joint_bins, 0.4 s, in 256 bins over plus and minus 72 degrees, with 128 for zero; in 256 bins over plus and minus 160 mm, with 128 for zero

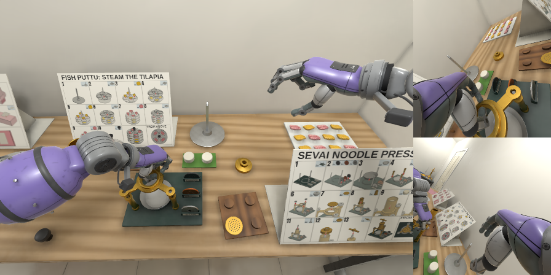R joints 33 59 -10 119 90 -52 -19, 449 -183 362, 32 38 -87, 56 66 50, 60, tips 15 10 124, 24 85 125, 7 85 125, -10 40 66. L joints 41 54 -54 117 47 -56 13, 395 148 119, -1 4 -100, -75 66 4, 4, tips 17 -33 107, 18 -60 109, 6 -45 63, -10 -43 56. Torso joints 526. Base. Head 0 48. Camera 98 0 621, 67 0 -74, 0 -100 0

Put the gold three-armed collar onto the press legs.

128 128 128 128 128 128 128 158 128 128 128 128 128 128 128 128 128 128 128 128 127 128 128 127 127 129 128 0 128 128 128 128 128 128 128 128 128 128 128 128 128 128 128 128 128 128
